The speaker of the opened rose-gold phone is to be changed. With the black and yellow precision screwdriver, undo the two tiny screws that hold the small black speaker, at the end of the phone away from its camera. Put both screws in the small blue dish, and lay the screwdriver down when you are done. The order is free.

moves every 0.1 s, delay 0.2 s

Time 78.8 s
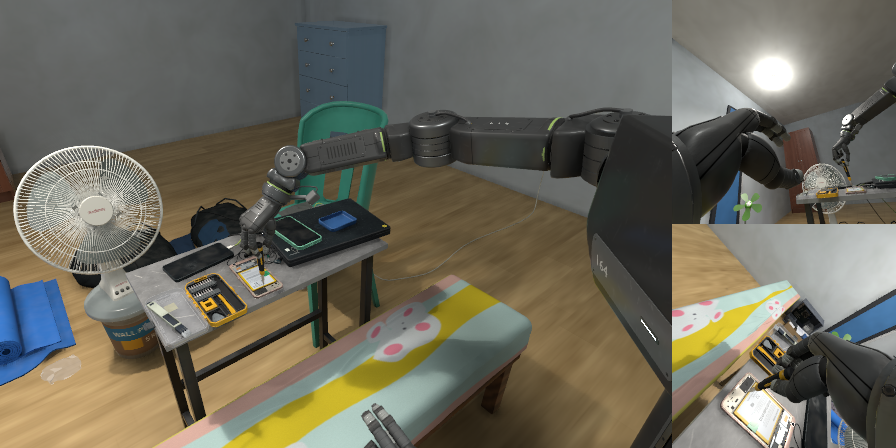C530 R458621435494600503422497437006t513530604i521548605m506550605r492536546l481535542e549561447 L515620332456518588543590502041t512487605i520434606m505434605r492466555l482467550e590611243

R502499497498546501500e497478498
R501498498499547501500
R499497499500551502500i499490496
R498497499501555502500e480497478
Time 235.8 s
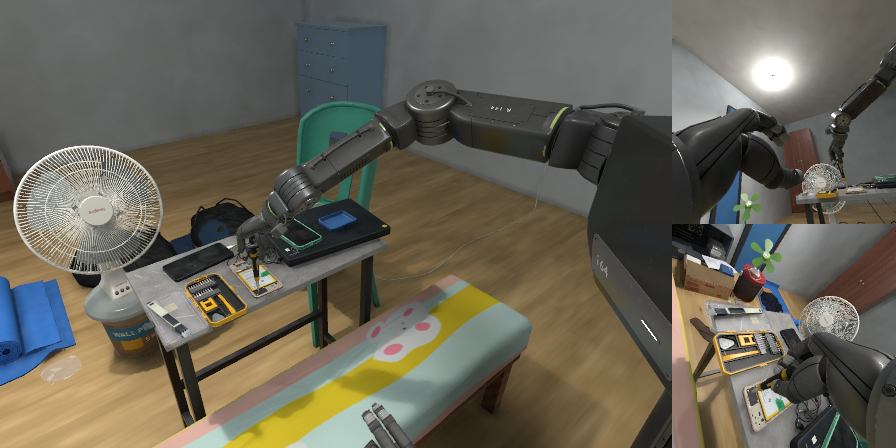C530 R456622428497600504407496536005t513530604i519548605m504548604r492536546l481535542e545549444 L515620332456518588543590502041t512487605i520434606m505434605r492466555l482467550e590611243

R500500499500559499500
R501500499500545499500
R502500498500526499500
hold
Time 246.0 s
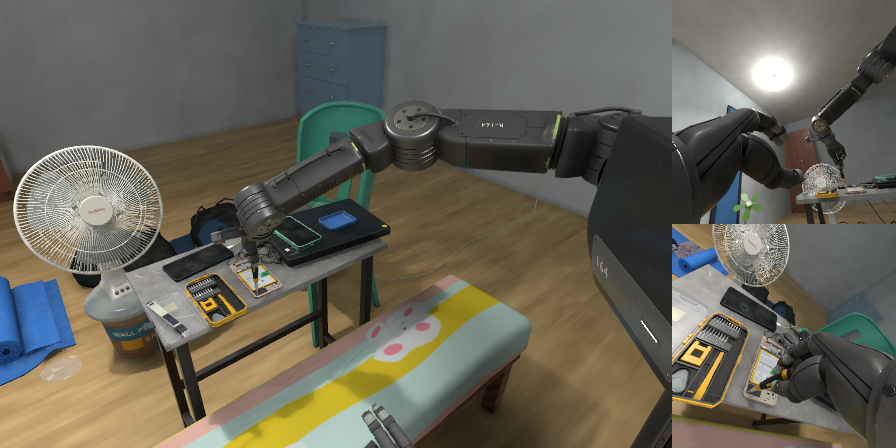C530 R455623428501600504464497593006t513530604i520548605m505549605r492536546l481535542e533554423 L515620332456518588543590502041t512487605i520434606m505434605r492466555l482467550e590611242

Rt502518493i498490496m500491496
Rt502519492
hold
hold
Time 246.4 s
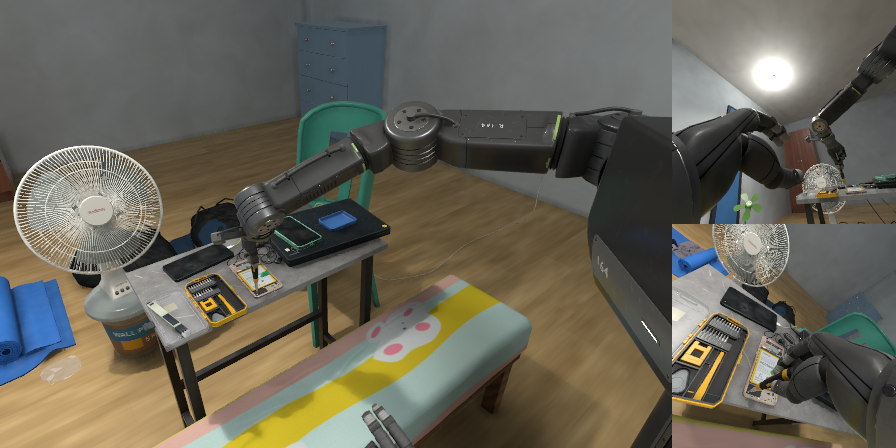C530 R455623428501600504464497593006t513530604i520548605m505549605r492536546l481535542e533554423 L515620332456518588543590502041t512487605i520434606m505434605r492466555l482467550e590611243

hold
hold
hold
R501501500500486500500
R501501500500472500500
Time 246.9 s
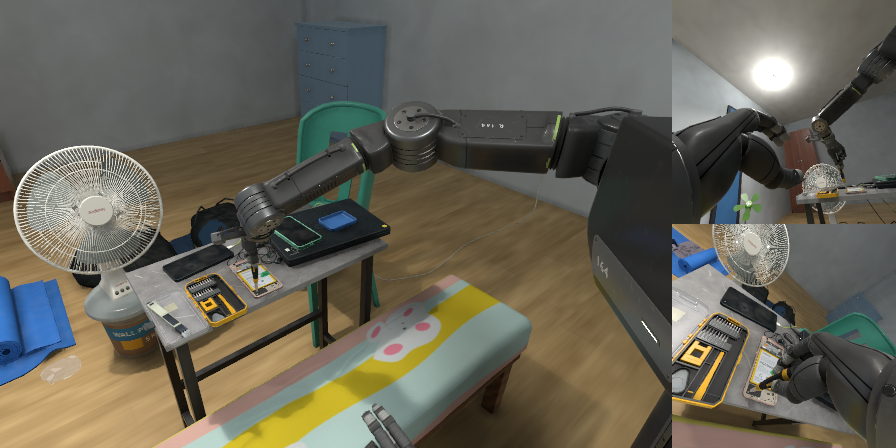C530 R455623428501600504464497593005t513530604i520548605m505549605r492536546l481535542e533554423 L515620332456518588543590502041t512487605i520434606m505434605r492466555l482467550e590611243

R502501501499461500500e516487536
R502501501499457500500
R502501501499455500500
R501501500499455500500e519495529
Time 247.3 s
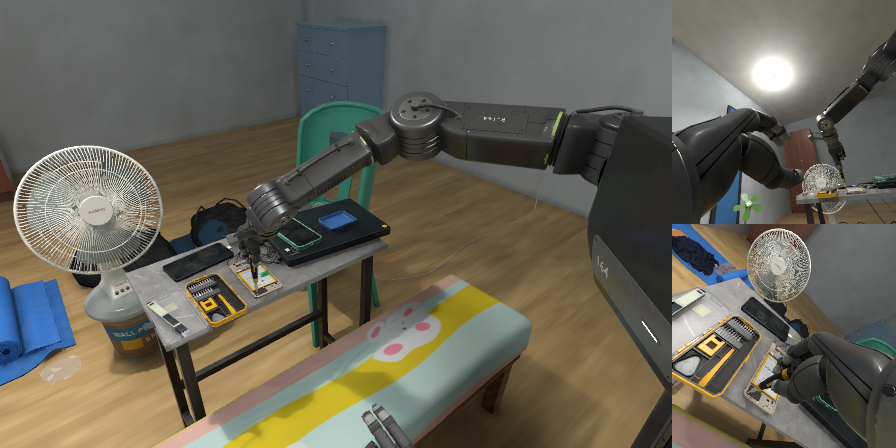C530 R455623428500600504437497578005t513530604i520548605m505549605r492536546l481535542e536552430 L515620332456518588543590502041t512487605i520434606m505434605r492466555l482467550e590611242

R501501500499455500500
R502501500499455500500
R502502500499455500500
R501502501499455501500
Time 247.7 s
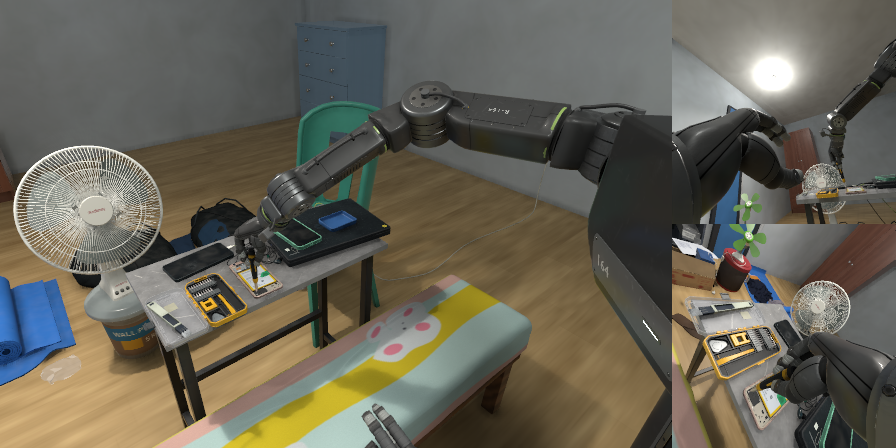C530 R455623428499600504407498537005t513530604i520548605m505549605r492536546l481535542e542549440 L515620332456518588543590502041t512487605i520434606m505434605r492466555l482467550e590610243

R500501501500455501500
R500501502500456501500
R500501502499456501500
R500501501499455501500
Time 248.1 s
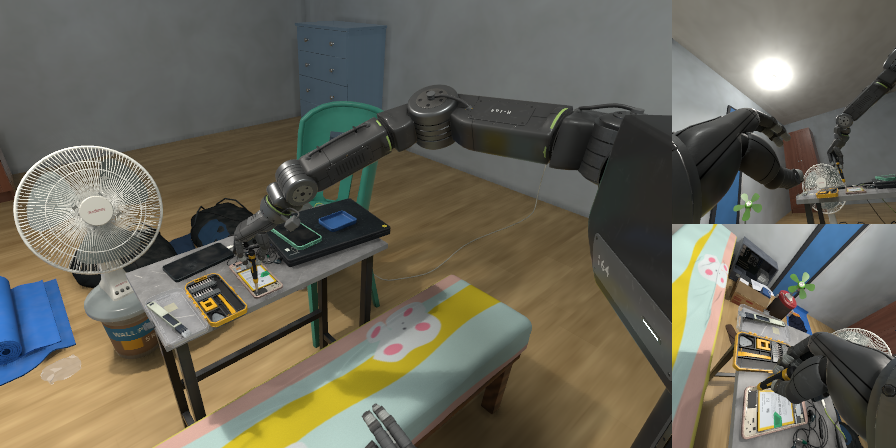C530 R455623428498600503400499492005t513530604i520548605m505549605r492536546l481535542e546552445 L515620332456518588543590502041t512487605i520434606m505434605r492466555l482467550e590610243

R500501500499455501500
R501500499498457501500
R502498498498469501500
R503495498498485501500
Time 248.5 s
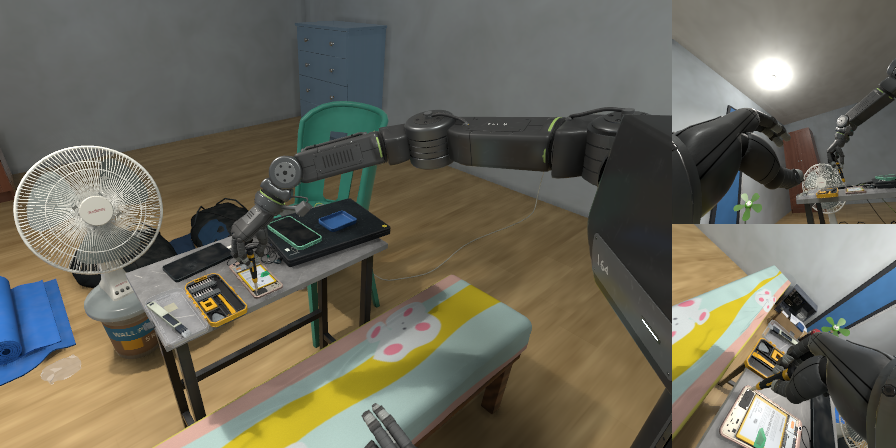C530 R454623429497600502420499440005t512530604i520548605m505549605r492536546l481535542e546562443 L515620332456518588543590502041t512487605i520434606m505434605r492466555l482467550e590610243

R502494499500511501500e511491517
R502495501501534500500t503514495i498491497m499491496e521480533
R503497500500546500500t502513496i498492497m500492496e520471532
R504499498499550501500t503515494i498491496m500491495
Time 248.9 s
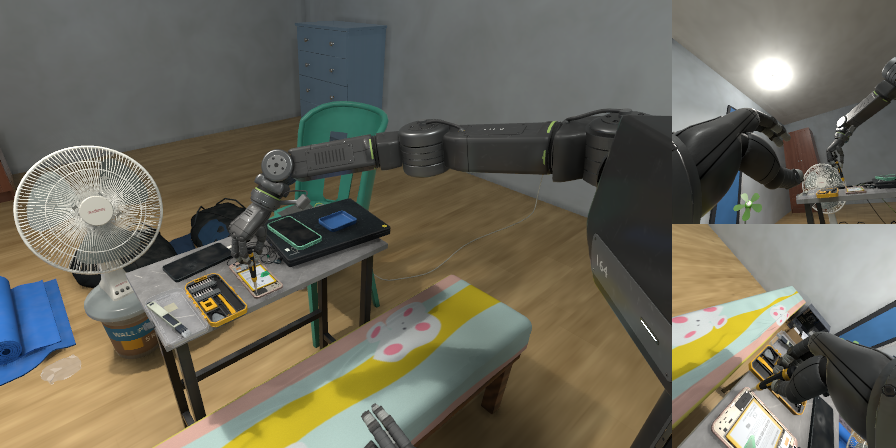C530 R454622429496600501427498432005t512530604i520548605m505549605r492536546l481535542e542564438 L515621332456518588543590502041t512487605i520434606m505434605r492466555l482467550e590610243

R504499497499549501500t502518493i498490496m500491495e504465507
R503499497499549501500t502519492e498477499 Le499500500
R502499498499550501500
R500498499500553502500i497490496
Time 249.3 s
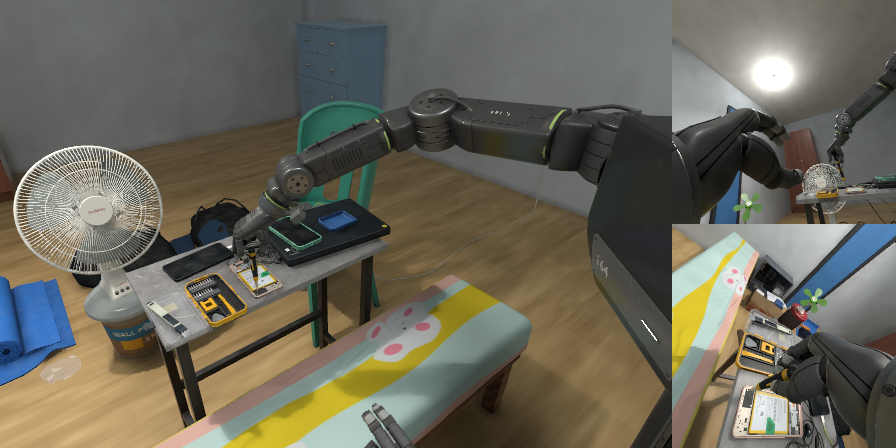C530 R455622429498600503402499482006t513530604i520547605m506549605r492536546l481535542e547553446 L515620332456518588543590502041t512487605i520434606m505434605r492466555l482467550e590611243

R499497499501556502500
R498497499502559502500
R499498499502560501500
R500499499502561501500e470511450
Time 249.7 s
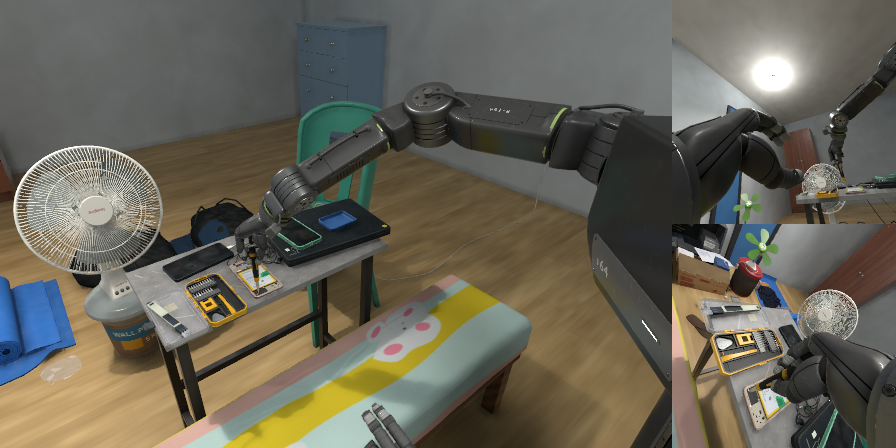C530 R455622428500600503409498541006t513530604i519548605m506549605r492536546l481535542e544550443 L515620332456518588543590502041t512487605i520434606m505434605r492466555l482467550e590611243

R501500499501556500500
R502500498501539500500
R503500498501521500500
R503500499
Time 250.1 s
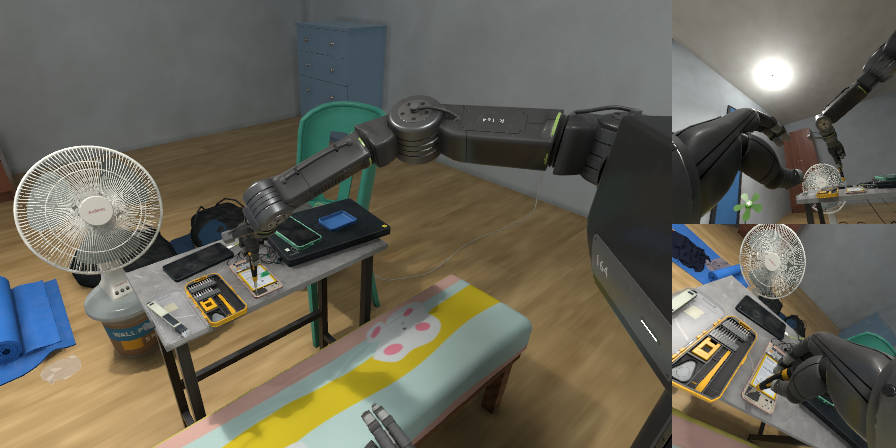C530 R455622429501600504453497588006t513530604i519548605m506549605r492536546l481535542e536553429 L515621332456518588543590502041t512487605i520434606m505434605r492466555l482467550e590611242

Rt502512496i499493497m499493497
hold
hold
hold
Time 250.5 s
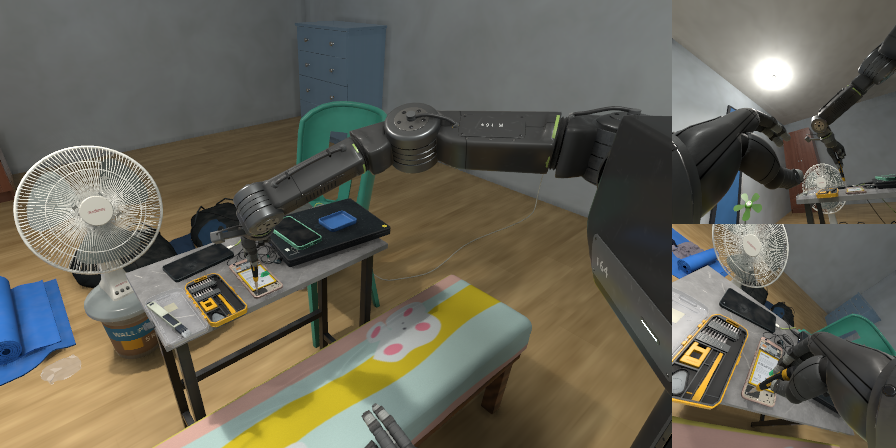C530 R455622428501600505463496593006t513530604i519548605m505549605r492536546l481535542e533555423 L515620332456518588543590502041t512487605i520434606m505434605r492466555l482467550e590610242

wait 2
R501500499
R501501499
R501502499
R501502499t500513496
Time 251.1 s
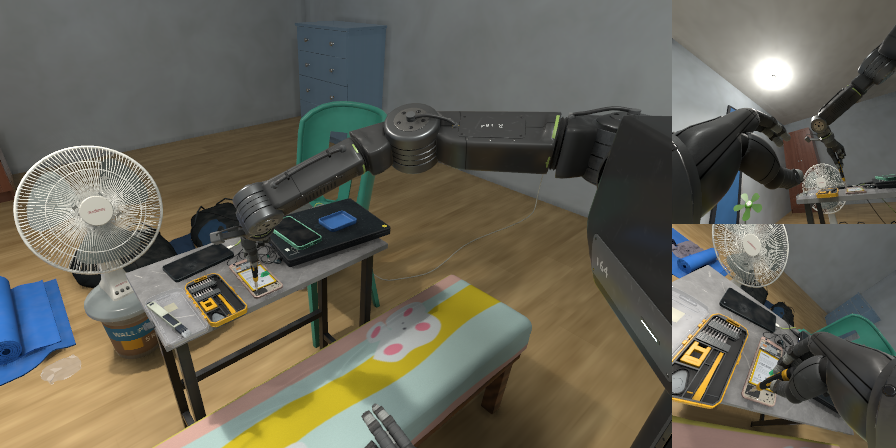C530 R455622428502600505463496593006t513530604i520548605m505549605r492536546l481535542e533555423 L515620332456518588543590502041t512487605i520434606m505434605r492466555l482467550e590610242

R501502499
R501502500
hold
Rt501514495
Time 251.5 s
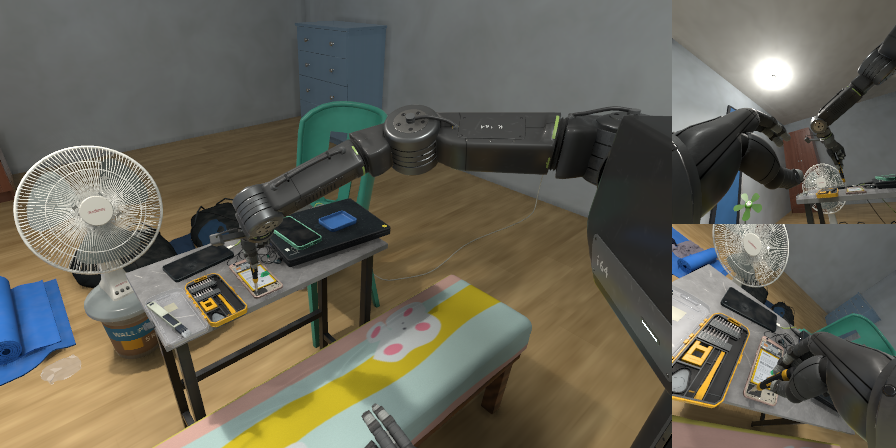C530 R455623428502600505463496593006t513530604i520548605m505549605r492536546l481535542e533555423 L515620332456518588543590502041t512487605i520434606m505434605r492466555l482467550e590610242

Rt501516494i498492497m500492496
Rt501518493i498491497m500491496
Rt501519492i498490496m500491495
hold
hold
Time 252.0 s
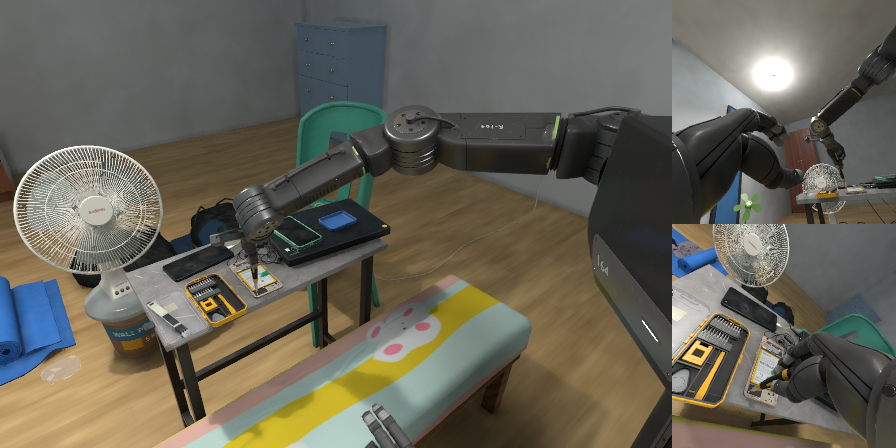C530 R455623428502600505463496593006t513530604i519548605m505549605r492536546l481535542e533556423 L515620332456518588543590502041t512487605i520434606m505434605r492466555l482467550e590610242

hold
hold
hold
R502501501500486500500
R502501501500472500500e512488528
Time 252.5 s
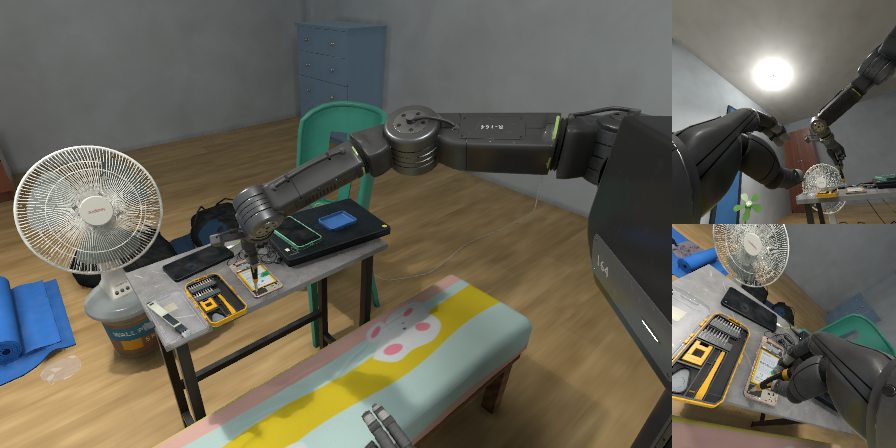C530 R455623428502600505463496593006t513530604i519548605m505549605r492536546l481535542e533556423 L515620332456518588543590502041t512487605i520434606m505434605r492466555l482467550e590611242

R503501501499461500500
R503501501499457500500
R503501501499456499500
R502501500500455500500e520495531
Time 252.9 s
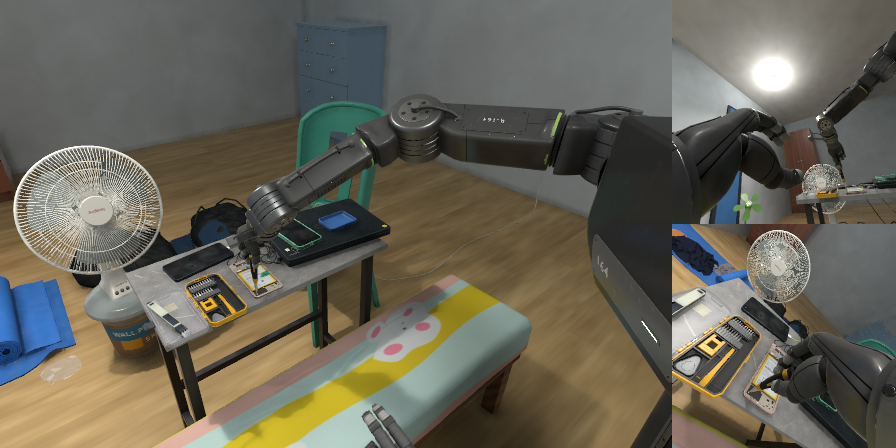C530 R455623428500600506442495581006t513530604i519548605m505549605r492536546l481535542e536553430 L515620332456518588543590502041t512487605i520434606m505434605r492466555l482467550e590611242

R502501501500455500500
R502501501499455500500
R502501501499455500500
R502501501499455500500
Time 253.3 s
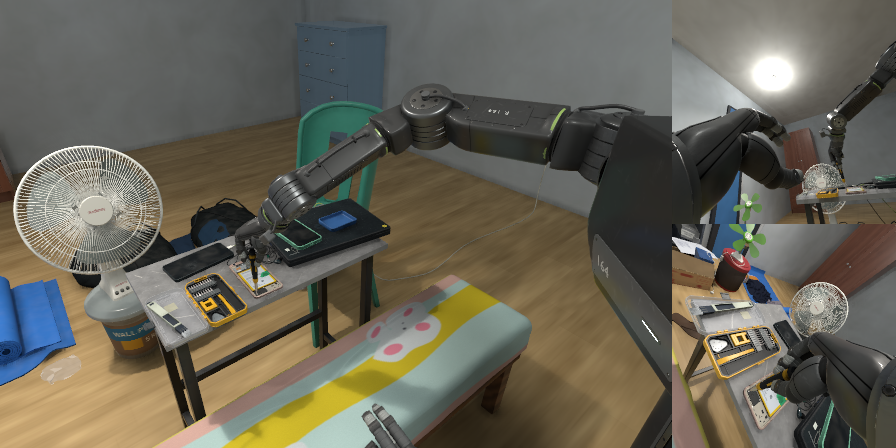C530 R455623428498600506407496537006t512530604i519548605m505549605r492536546l481535542e543550441 L515620332456518588543590502041t512487605i520434606m505434605r492466555l482467550e590611242

R501501502499455501500
R500501503499456501500
R500501503500456501500
R500501503499456501500
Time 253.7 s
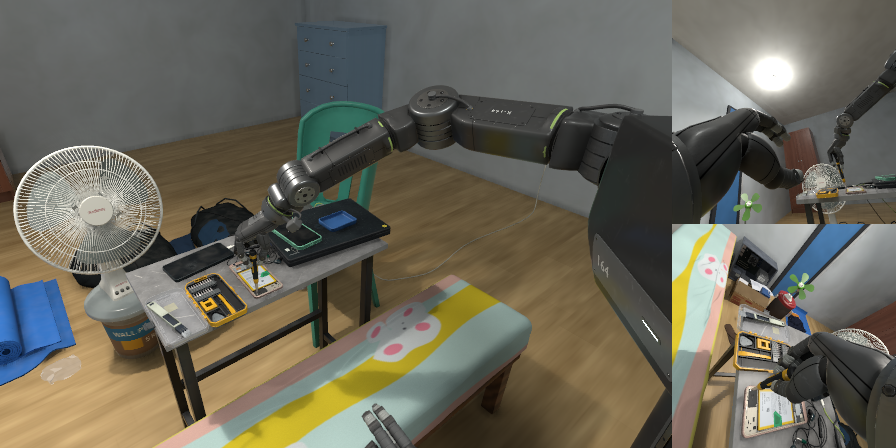C530 R456623428497600504401498486006t512530604i519548605m505549604r492536546l481535542e547552446 L515620332456518588543590502041t512487605i520434606m505434605r492466555l482467550e590610242

R501501502499455501500
R501500501498457501500
R502497499498468501500
R502494498499486501500
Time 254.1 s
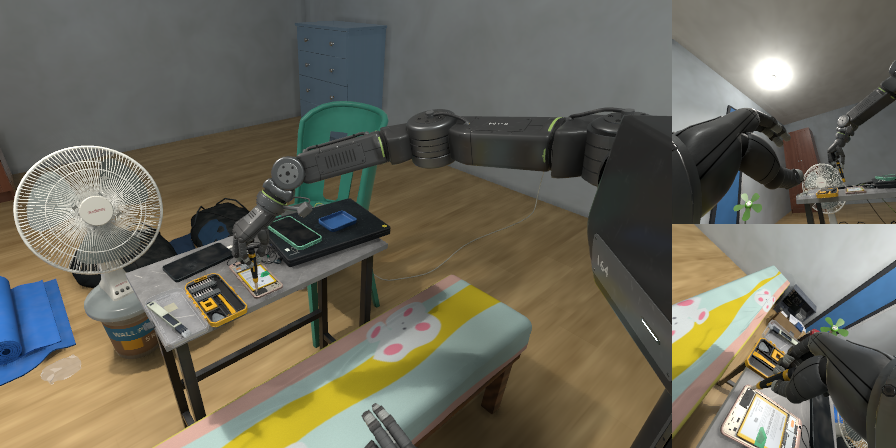C530 R455623429496600502420498440006t512530604i519548605m505549605r492536546l481535542e547562444 L515620332456518588543590502041t512487605i520434606m505434605r492466555l482467550e590610242

R502494499500512500500e509490514
R502495500501535500500t502515494i499492497m500491496e518478529
R503498499500547500500t502513495i499493497m500492496
R503499497499550501500t502515494i499492497m500491496
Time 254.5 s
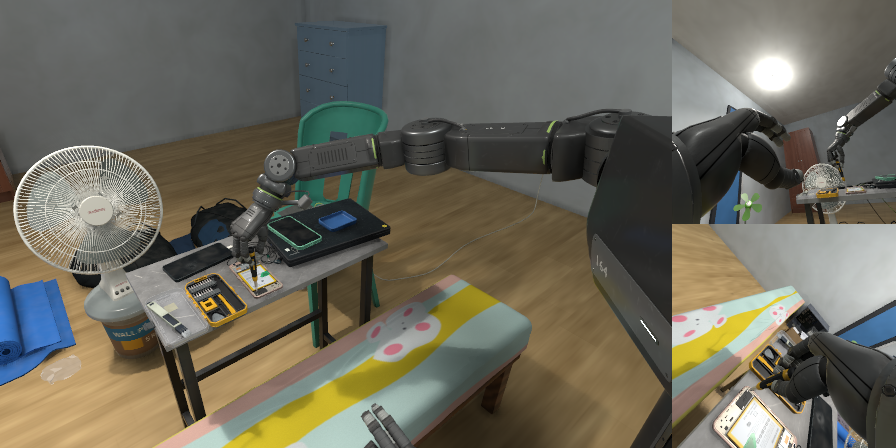C530 R455622429495600501430497429006t512530604i519548605m505549605r492536546l481535542e544564440 L515621332456518588543590502041t512487605i520434606m505434605r492466555l482467550e590611242

R503499496498550501500t502518493i498491496e500466504
R502499497499549501500m499490495e495477497
R501498498499550501500
R499497499500554501500i498491497e483493481
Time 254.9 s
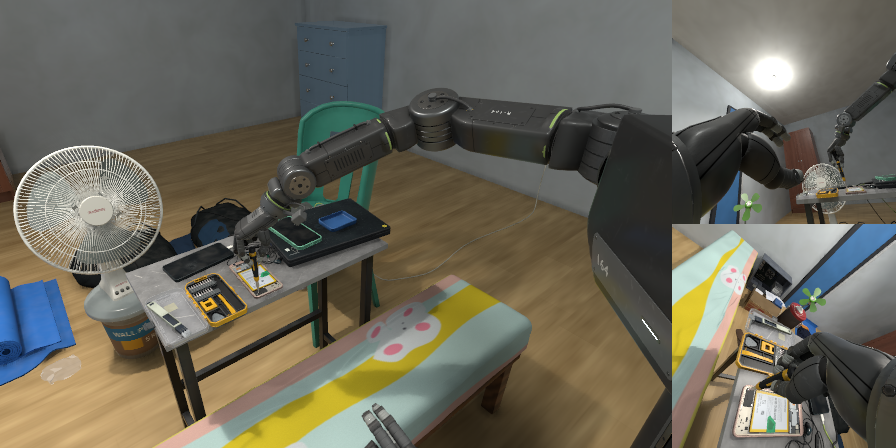C530 R456622428498600504402498483006t512530604i520548605m506549605r492536546l481535542e548553447 L515621332456518588543590502041t512487605i520434606m505434605r492466555l482467550e590610243

R498497499501557502500
R498497499501559501500
R499498499502560501500e471506457
R499499499501561500500
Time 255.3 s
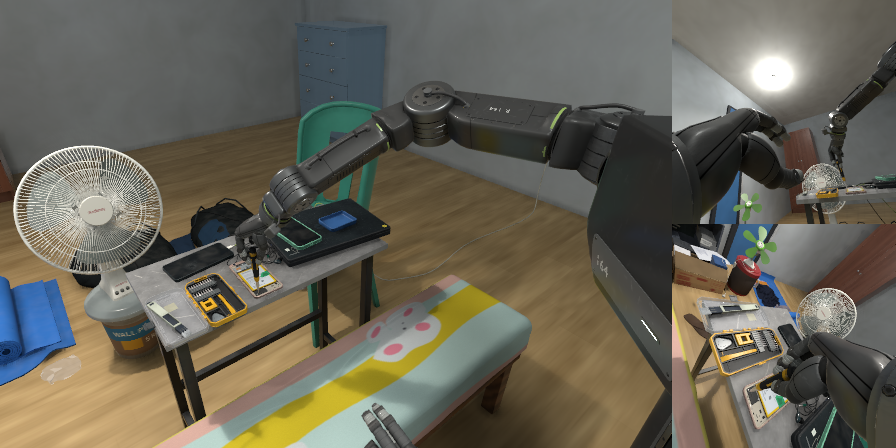C530 R456622428500600504409498542006t512530604i520548605m505549605r492536546l481535542e544549442 L515620332456518588543590502041t512487605i520434606m505434605r492466555l482467550e590610242

R500500499501555499500e472513444
R501500498501538499500
hold
hold
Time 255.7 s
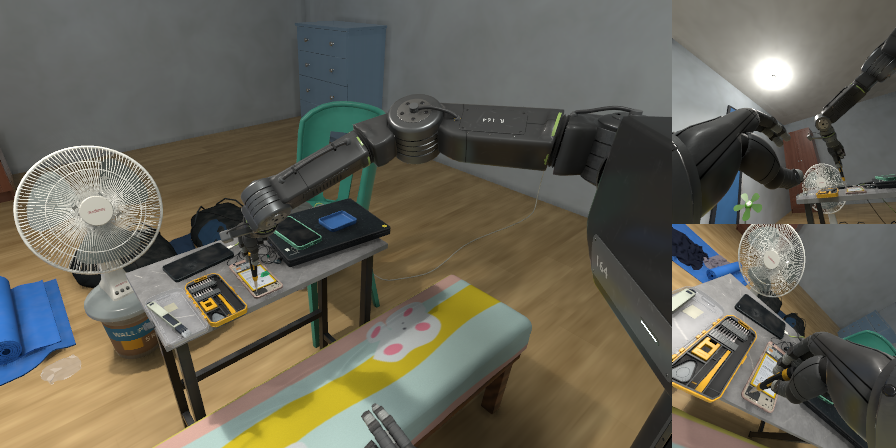C530 R455622429502600504448498586006t512530604i520548605m505549605r492536546l481535542e535552428 L515620332456518588543590502041t512487605i520434606m505434605r492466555l482467550e590611242

Rt502512496i498494498m500493497
hold
Ri498493497
hold
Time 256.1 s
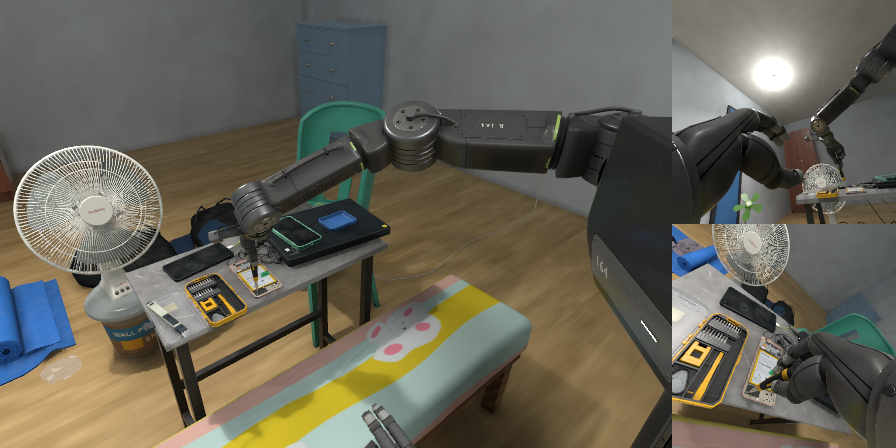C530 R455622428503600504464497593006t513530604i520548605m505549605r492536546l481535542e533554422 L515620332456518588543590502041t512487605i520434606m505434605r492466555l482467550e590611242

hold
hold
R502500500
R502501501
R501502501
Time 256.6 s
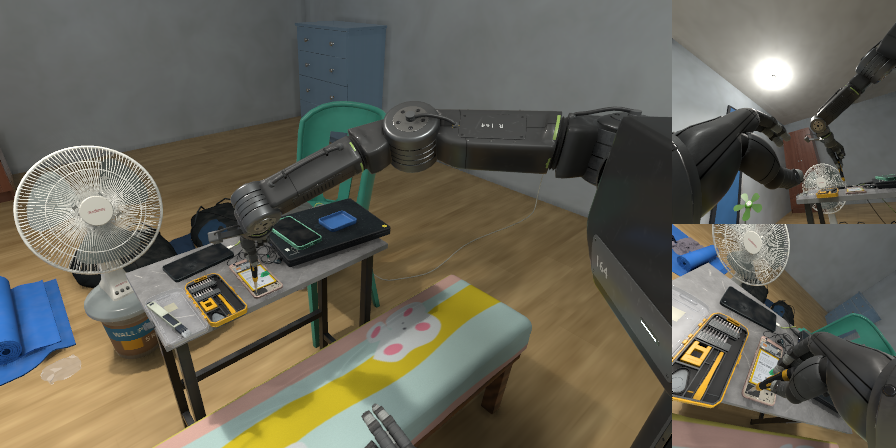C530 R455622428503600504464497593006t513529604i519548605m505549605r492536546l481535542e532554422 L515620332456518588543590502041t512487605i520434606m505434605r492466555l482467550e590611242

R501503501
hold
R501502500
hold
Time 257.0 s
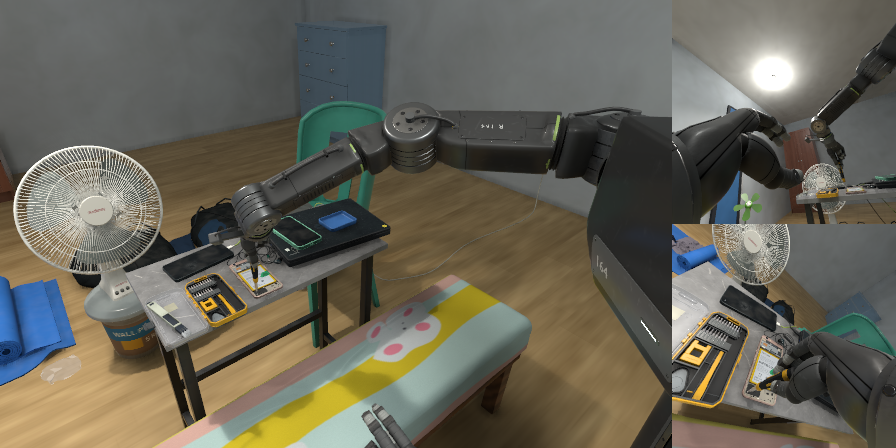C530 R455623428503600504464497593006t513529604i519548605m505549605r492536546l481535542e532554422 L515620332456518588543590502041t512487605i520434606m505434605r492466555l482467550e590611242

Rt502514495
Rt502517494m499492496
Rt502518493i499492497m499491496
Rt502519492i498491496
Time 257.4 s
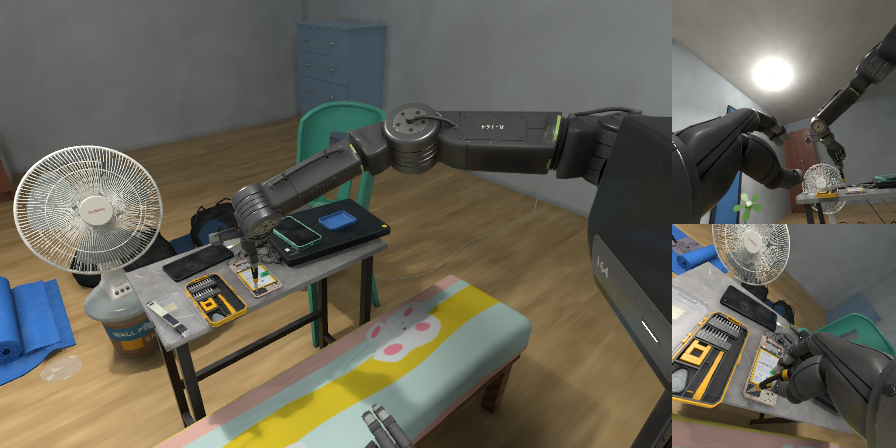C530 R455623428503600505464497593006t513530604i519548605m505549605r492536546l481535542e532555421 L515620332456518588543590502041t512487605i520434606m505434605r492466555l482467550e590611242

Rm500490495
hold
hold
hold
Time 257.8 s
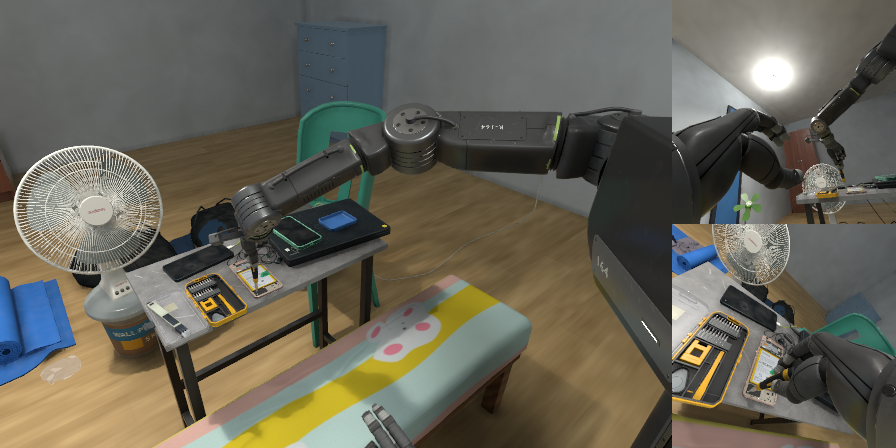C530 R455623428503600505464497593006t513530604i519548605m505549605r492536546l481535542e532555421 L515620332456518588543590502041t512487605i520434606m505434605r492466555l482467550e590611242

hold
R501501500500486500500
R501501500500471500500
R502501500499461500500
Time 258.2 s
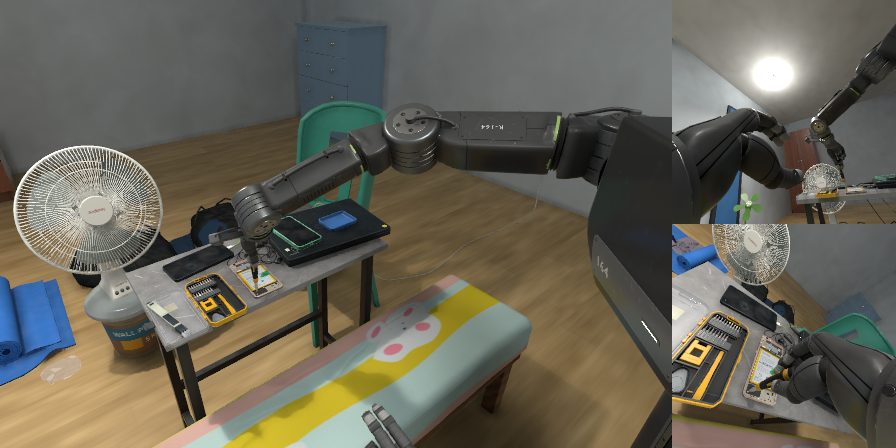C530 R455623428503600505463497593006t513530604i519548605m505549605r492536546l481535542e532555421 L515620332456518588543590502041t512487605i520434606m505434605r492466555l482467550e590611242

R502501500499457500500e519488538
R502501500499455500500
R502501500500455500500
R502501500499455500500
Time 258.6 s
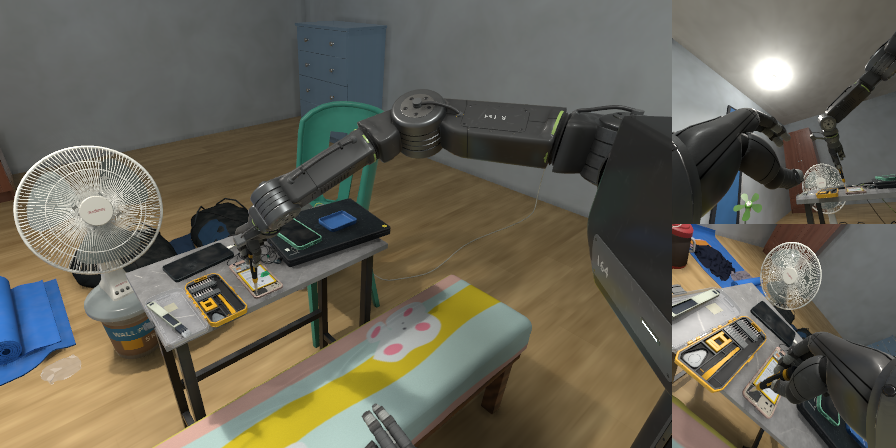C530 R455623428501600506428497569006t513530604i519548605m505549605r492536546l481535542e537551432 L515620332456518588543590502041t512487605i520434606m505434605r492466555l482467550e590611242

R502501500499455501500e517499523 Le499500499
R502502501499455500500 Le502502502
R502502501499455500500
R501501501500456500500
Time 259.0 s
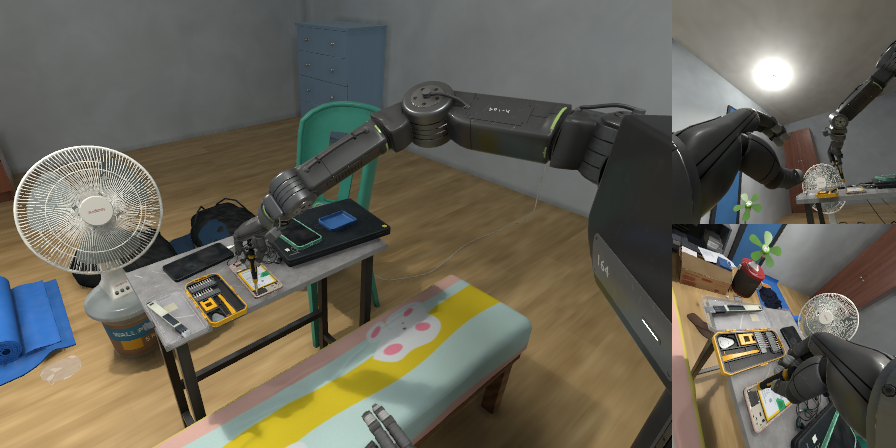C530 R455623428499600505403498524006t513530604i519548605m505549605r492536546l481535542e543549441 L515620332456518588543590502041t512487605i520434606m505434605r492466555l482467550e590610242

R500501502499456501500
R500501502499456501500
R501501502499455501500
R501501501499455501500
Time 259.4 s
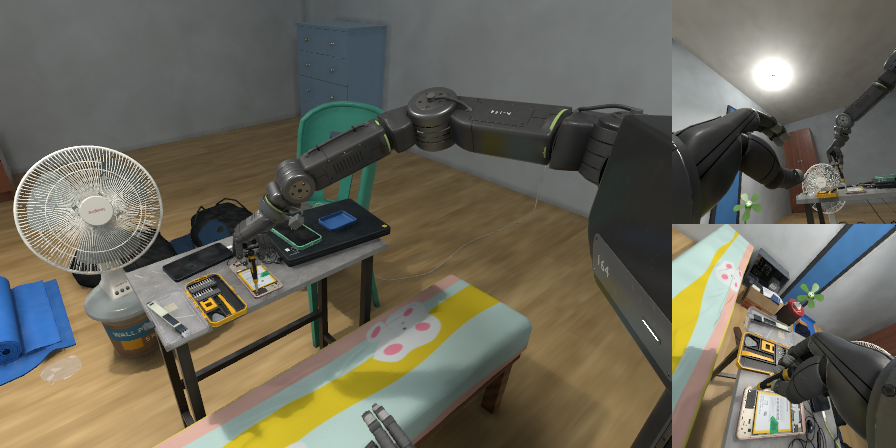C530 R455623428498600505402499480006t513530604i519549605m505549605r492536546l481535542e546553445 L515620332456518588543590502041t512487605i520434606m505434605r492466555l482467550e590611243

R501500500499457501500
R502497499498469501500
R502494498498485501500
R502494499500512501500
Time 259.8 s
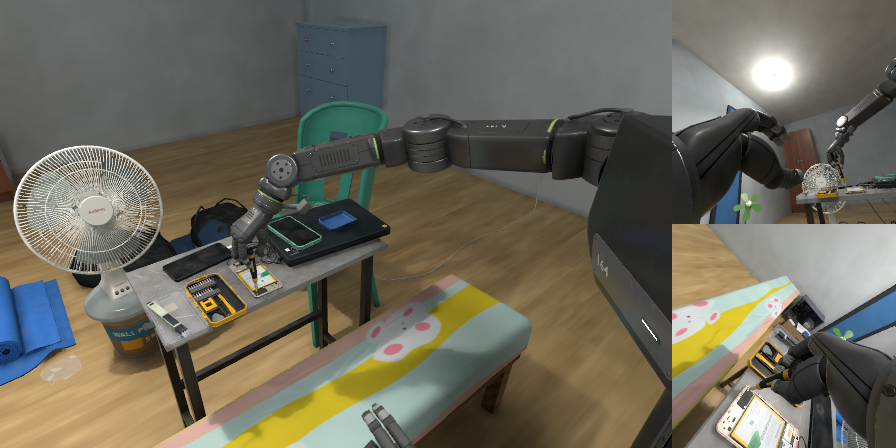C530 R454623429496600503424499435006t513530604i519549605m505549605r492536546l481535542e544563441 L515620332456518588543590502041t512487605i520434606m505434605r492466555l482467550e590611243

R502495500501535500500t500515494i499492497m500492496e520479529
R503497500500548501500t500513496i499493498e519468529
R503499498499550502500t500515494i499492497
R503500497498549502500t501517494i499491497m499490496
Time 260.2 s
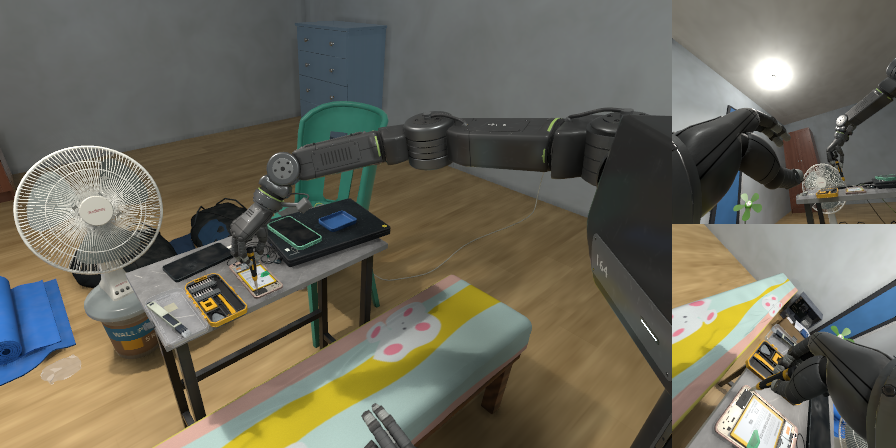C530 R455622429496600504418499443006t513530604i519549605m505549605r492536546l481535542e545562442 L515620332456518588543590502041t512487605i520434606m505434605r492466555l482467550e590611243

R502499497498549502500t501519492m499490495e495476496
R502498498498550501500t502518493
R500497499500554502500e486492482
R499497500500557502500
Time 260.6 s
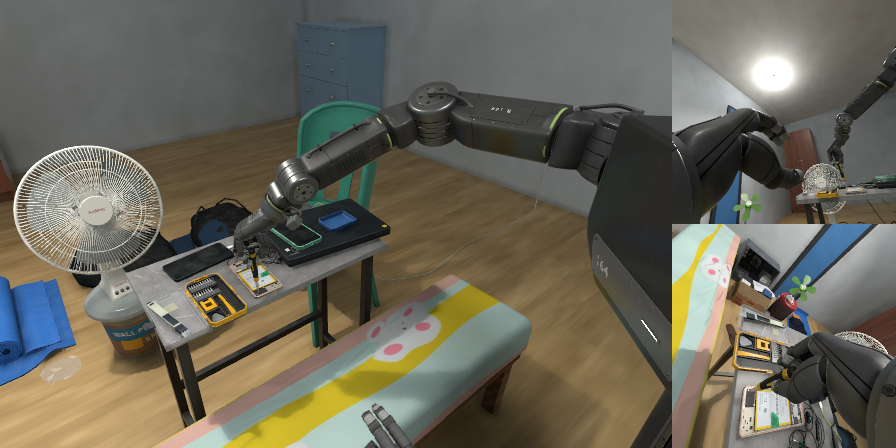C530 R456623428498600505400498496005t512530604i520548605m505549605r492536546l481535542e547550446 L515620332456518588543590502041t512487605i520434606m505434605r492466555l482467550e590611243

R499497500501559502500
R499497500501560501500e473506458
R500499499501560501500
R501500499501555500500e473513446
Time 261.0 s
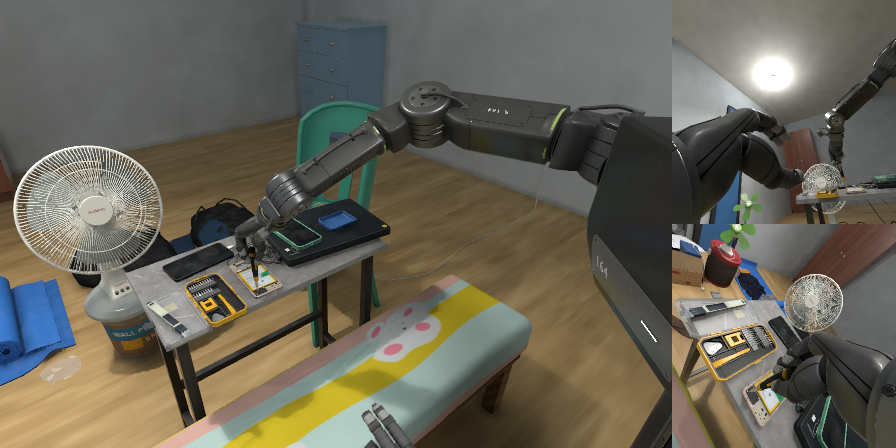C530 R455622428499600505418497557005t513530604i520548605m505549605r492536546l481535542e542549439 L515620332456518588543590502041t512487605i520434606m505434605r492466555l482467550e590611243

R502501498501538500500
hold
Ri497491496
Rt501514495i498493497m500493497
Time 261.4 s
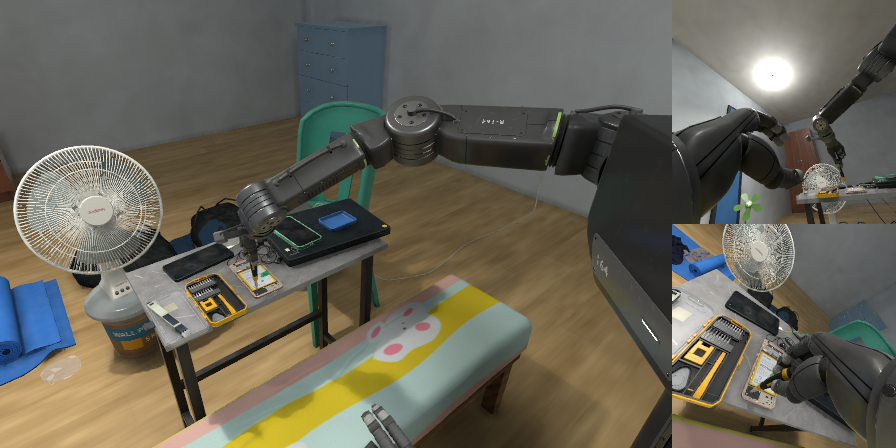C530 R455622428501600505458496590005t513530604i520548605m505549604r492536546l481535542e534552424 L515621332456518588543590502041t512487605i520434606m505434605r492466555l482467550e590611243

Rt501512496i498494498
hold
hold
hold
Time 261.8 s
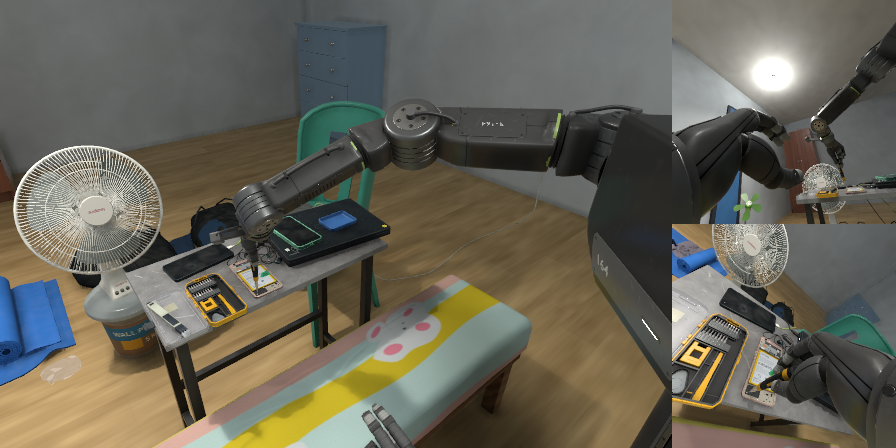C530 R455622428502600505463496593006t513530604i520548605m505549605r492536546l481535542e533553422 L515621332456518588543590502041t512487605i520434606m505434605r492466555l482467550e590611243

hold
R501500500
R500501499
R500502499
R501502499
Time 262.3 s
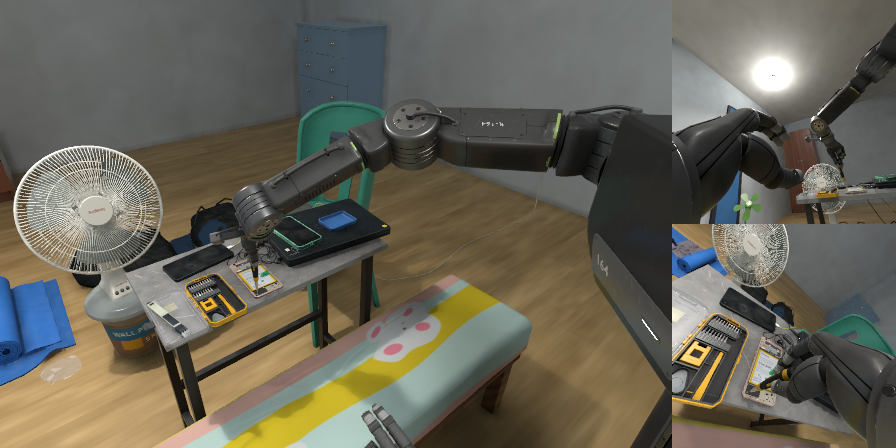C530 R455622428502600505463496593006t513530604i519548605m505549605r492536546l481535542e533553422 L515620332456518588543590502041t512487605i520434606m505434605r492466555l482467550e590611243

R501502500
R501502500
hold
R501502500t501515495i499492497
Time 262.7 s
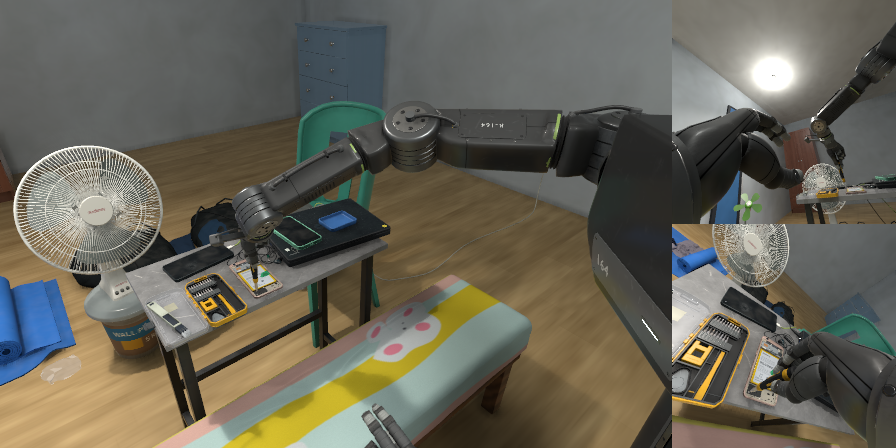C530 R455623428502600505463496593006t513530604i519548605m505549605r492536546l481535542e532554421 L515620332456518588543590502041t512487605i520434606m505434605r492466555l482467550e590611243

Rt501517494i499491497m500492496
Rt501518492i498490496m500491495
hold
hold
